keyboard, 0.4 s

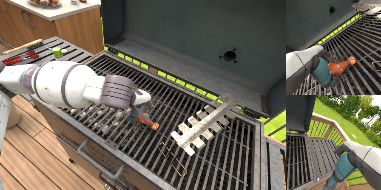R 409 250 -35, 0 100 0, 97 0 24, 119, tips 21 -13 152, 30 130 154, 6 130 155. L 42 519 368, 0 100 0, -53 0 -85, 49, tips 22 -22 153, 30 -92 154, 6 -92 154. Camera 652, 9 73 68, 99 -12 0

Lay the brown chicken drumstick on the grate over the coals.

R> w1 L> a11 r14 w8 x15
